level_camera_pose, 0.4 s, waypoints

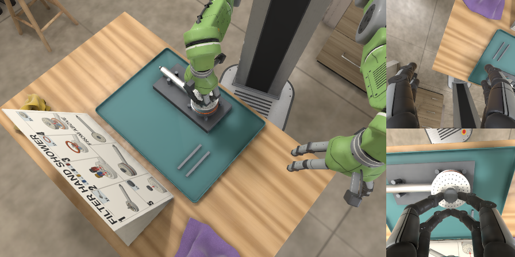R 16 777 427, 0 100 0, 72 0 -69, 21, tips 18 -18 146, 18 19 147, -18 5 143, -18 -6 143. L 281 593 144, 0 100 0, -93 0 37, 126, tips 18 74 147, 18 -74 147, -18 -74 147, -18 74 147. Base. Camera 887, -1 92 38, 100 1 0
R504694357500600500572500431021t500500500i500500500m500500500r500500500 L570648286500600500407500537126t500500500i500500500m500500500r500500500 B500500500

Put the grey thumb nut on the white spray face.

R503694361500600500486500401007t500516493i500475489m500486492r500514492
